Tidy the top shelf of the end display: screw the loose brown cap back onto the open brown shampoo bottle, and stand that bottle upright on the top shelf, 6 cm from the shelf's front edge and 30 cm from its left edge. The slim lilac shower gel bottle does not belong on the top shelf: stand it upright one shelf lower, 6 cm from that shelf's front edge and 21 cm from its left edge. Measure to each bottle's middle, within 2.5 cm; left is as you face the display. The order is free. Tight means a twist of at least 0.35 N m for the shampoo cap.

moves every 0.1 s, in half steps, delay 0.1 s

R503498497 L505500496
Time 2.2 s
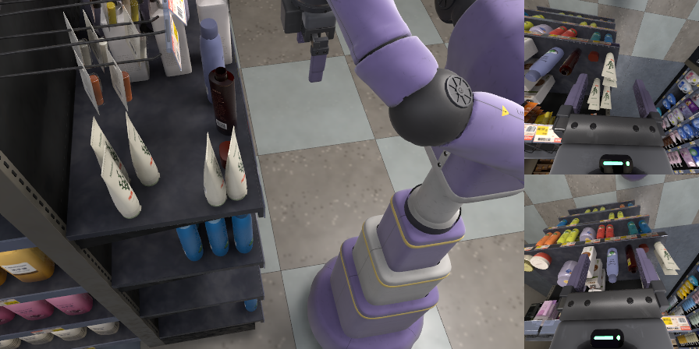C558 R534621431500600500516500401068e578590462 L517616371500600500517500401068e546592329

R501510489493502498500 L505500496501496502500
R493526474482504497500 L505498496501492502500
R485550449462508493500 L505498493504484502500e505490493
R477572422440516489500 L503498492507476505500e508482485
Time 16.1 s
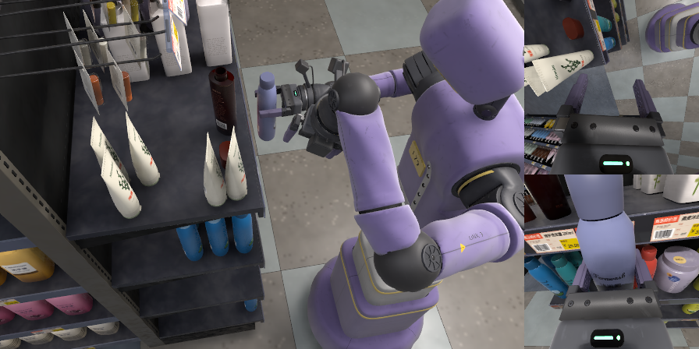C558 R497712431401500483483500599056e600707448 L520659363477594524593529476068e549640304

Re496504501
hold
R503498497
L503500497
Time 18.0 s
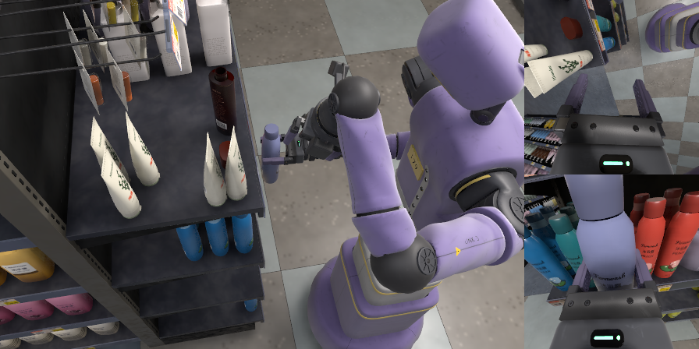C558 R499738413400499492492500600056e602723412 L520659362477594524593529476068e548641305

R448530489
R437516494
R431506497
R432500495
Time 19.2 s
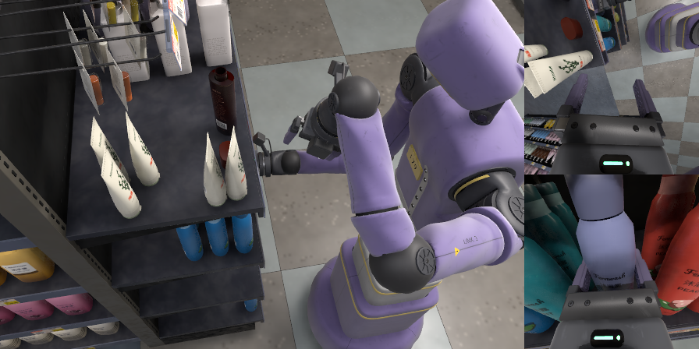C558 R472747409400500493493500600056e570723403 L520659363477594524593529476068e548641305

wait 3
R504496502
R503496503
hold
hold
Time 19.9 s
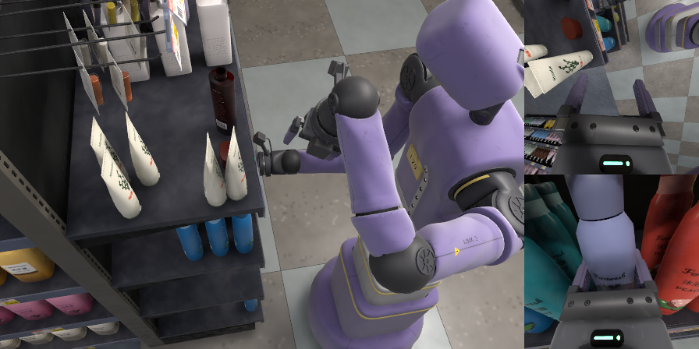C558 R472747409400500493493500600056e570723404 L520659363477594524593529476068e548641305

hold
R504498499500500500514
R504498499500500500510
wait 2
R502498499
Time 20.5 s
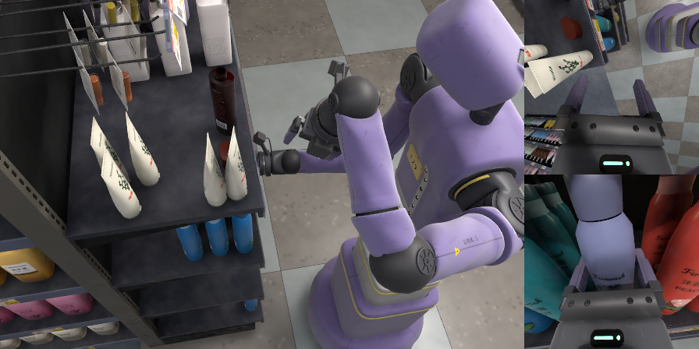C558 R472747409400500493493500600066e570723404 L520659363477594524593529476068e548641305

hold
R508498501
R518498503
R535496501
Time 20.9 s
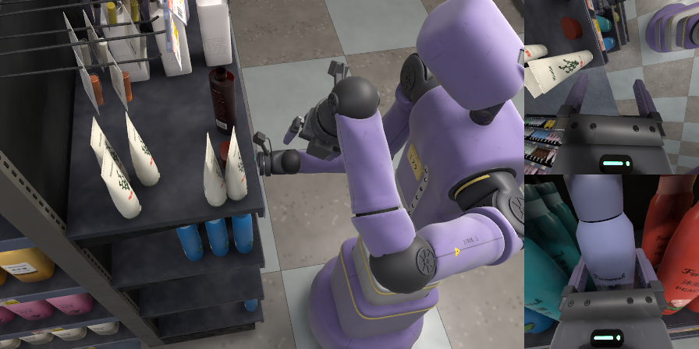C558 R473747409400500493493500600066e572724404 L520660363477594524593529476068e548641305

R555496502
R571494505
R582490506
R583484504502498499492e583496516
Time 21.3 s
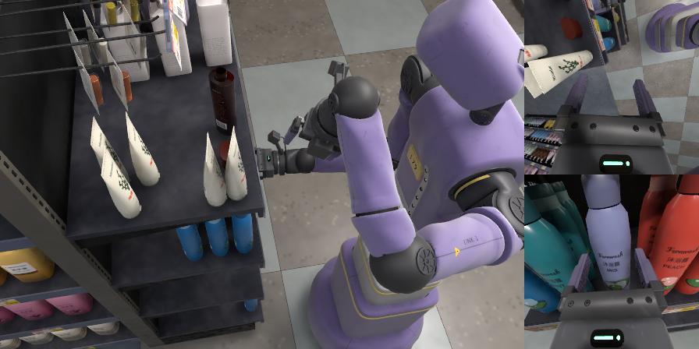C558 R483747410400500493493500600066e582725404 L520659363477594524593529476068e548641305

R578478498502498493500e585490527
R563472490503498482500
R543468476503498470500
R532468464504496462500e495470650
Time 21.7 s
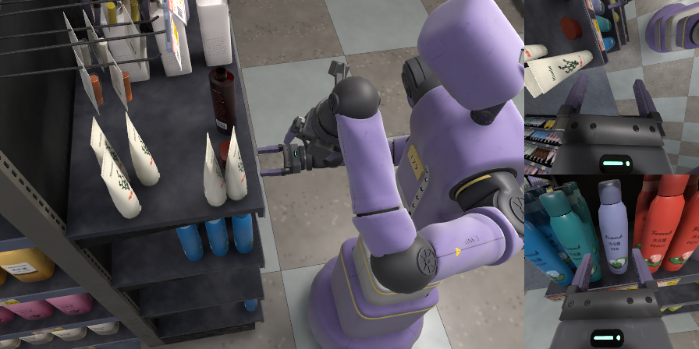C558 R500743409401508492492499600058e601723411 L520659362477594524593529476068e548641305

R531472457505496454500e452468634
R533478453507494447500e429476589
R532480451507494444500e422492539
R530478450508494445500e419508499
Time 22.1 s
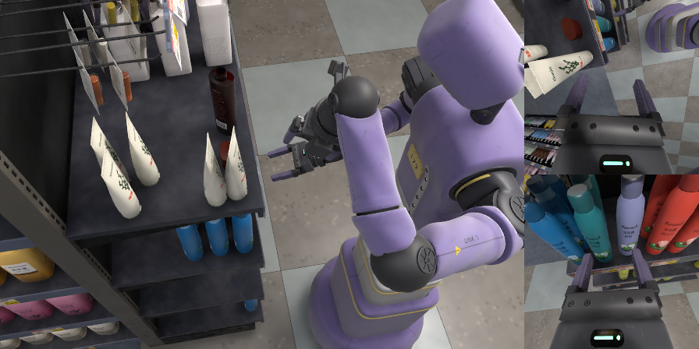C558 R507736400412546490489500599058e591717439 L520660363477594524593529476068e548641305

R528476449508492451500e420518472
R523478459504494459500e429518461
R515484474503496470500e446512465
R508488485501496483500
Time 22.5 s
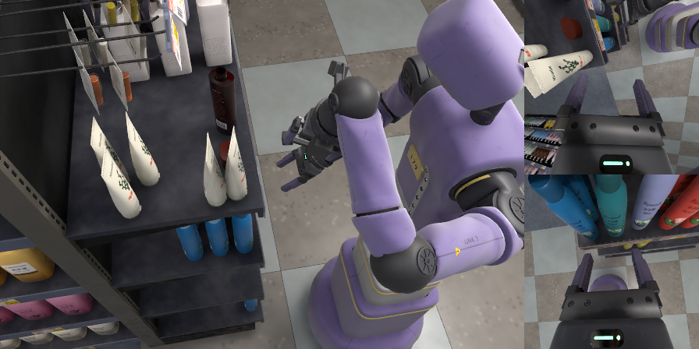C558 R513732390433573490485500599058e577720433 L520660363477594524593529476068e548641305

R503492492500498494500
hold
hold
R500500500500500500500
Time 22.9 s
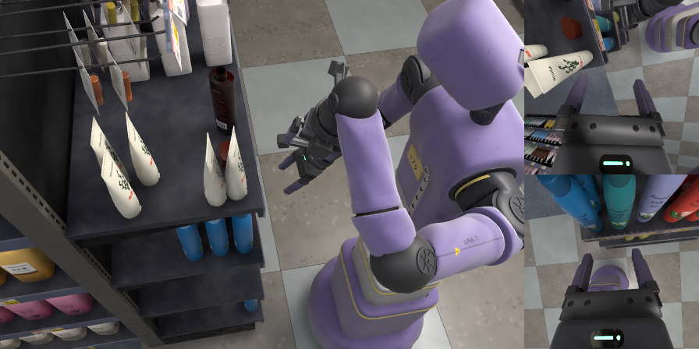C558 R513731389436576489484500599058e576720432 L520659363477594524593529476068e548641305

hold
hold
R503498500
hold
R503492500e488486511 L504492499e497498503
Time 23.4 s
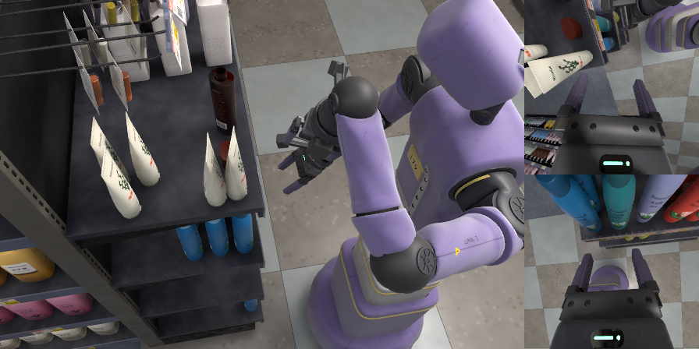C558 R513731389437577489484500599058e576720432 L520659363477594524593529476068e548641305

R501482502e478468524 L504482499e497490503
R503470500e474452528 L503470500e498478504
R503460500e473444524 L503460500e498468504
R502450499e472440519 L504452499e500462506
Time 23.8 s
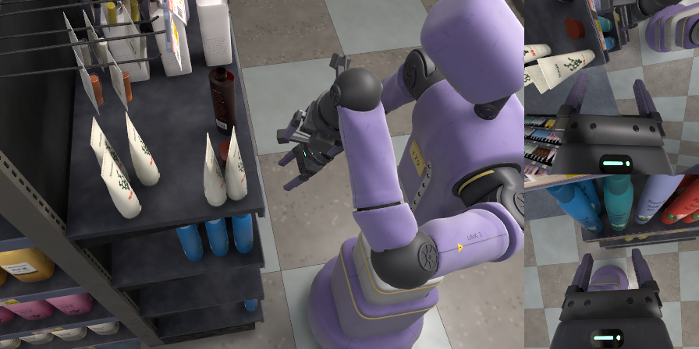C558 R513725389436576489484500599058e571711437 L520653363477594524593529476068e548636306

R502448499e473440515 L504450499e500460506
R502452499e479442513 L503452497e501460504
R503458500e485446510 L503456497e500462503
R504458499e487448509 L502458499e500462503
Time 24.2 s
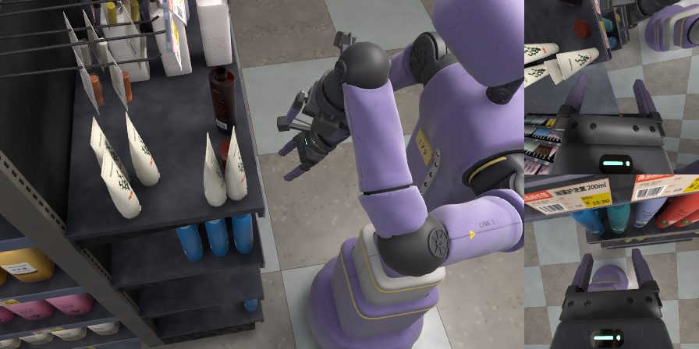C558 R513714389436577489484500599058e567698441 L521643363477594524593529476068e548627307

R503458497e487448506 L503460500e500462503
R502458499e488448508 L504458499e500462503
R502460499e491450505 L503460497e500464500
R503460497e491450505 L503462497e500464500
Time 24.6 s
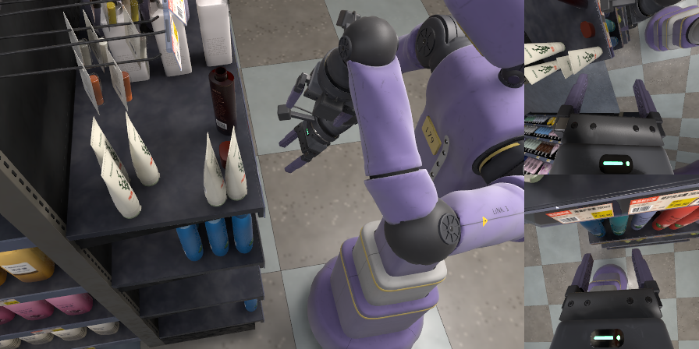C558 R513705389437577489484500599058e565687443 L520634363477594524593529476068e549618307

R504456499e490448506 L503458497e500462503
R504456499e490448506 L504456499e500462503
R502458499e488448505 L504458499e500462503
R502460499e490450504 L503460497e500462503
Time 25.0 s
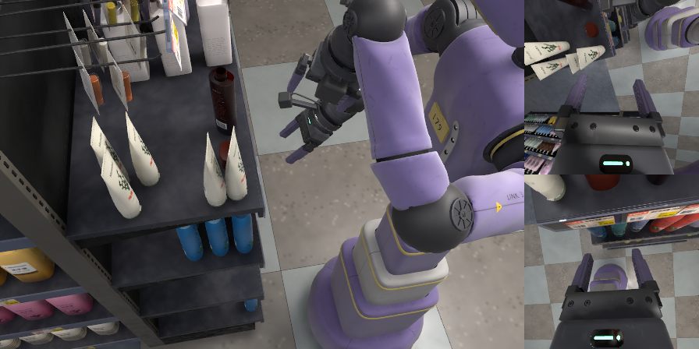C558 R513697389436576489484500599058e564678444 L520626363477594524593529476068e549612307

R503460500e491450505 L503460497e500464503
R504460499e488448505 L503460497e500464503
R503462497e488448505 L504464499e498466501
R502472499e493452504 L504474499e497472500
